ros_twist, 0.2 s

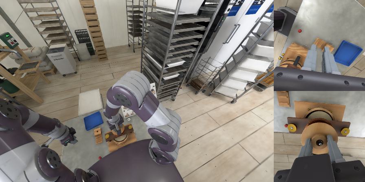R 300 -3 288, 0 0 -100, 25 -97 0, 39. L 333 281 281, 0 0 -100, 94 34 0, 18. Base. Camera 15 -29 937, 63 -27 -73, -39 -92 0

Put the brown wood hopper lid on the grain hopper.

right_twist: {linear: {x: 0.006, y: 0.002, z: -0.020}, angular: {x: 0.00, y: 0.00, z: 0.00}}
right_gripper: {position: 0.000}
left_twist: {linear: {x: 0.000, y: 0.000, z: 0.000}, angular: {x: 0.00, y: 0.00, z: 0.00}}
left_gripper: {position: 0.018}
cmd_vel: {linear: {x: 0.000, y: 0.000}, angular: {z: 0.00}}
